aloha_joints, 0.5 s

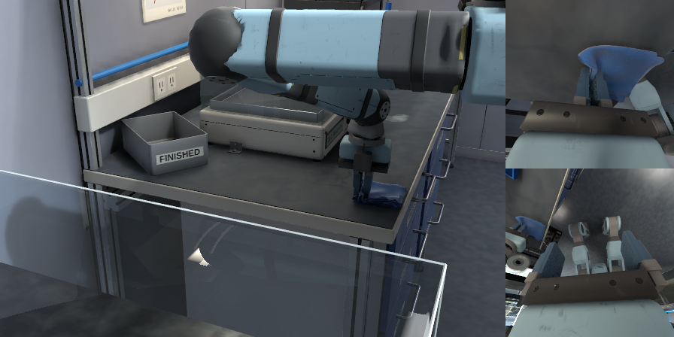R joints 90 20 -82 104 -88 98 -96, 510 -20 250, 0 0 -100, 0 -100 0, 94. L joints 90 53 -117 119 76 -67 29, 468 277 16, 0 0 -100, -63 -77 0, 7. Torso joints 296. Camera -410 851 499, 86 -33 -39, -36 -93 0
[1.572, 0.926, -2.044, 2.075, 1.326, -1.164, 0.514, 0.07, 1.576, 0.353, -1.428, 1.821, -1.530, 1.709, -1.670, 1.00, 0.296]

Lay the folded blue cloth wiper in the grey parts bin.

[1.686, 0.975, -1.975, 2.144, 1.452, -1.279, 0.488, 0.07, 1.579, 0.352, -1.426, 1.819, -1.527, 1.712, -1.670, 1.00, 0.294]
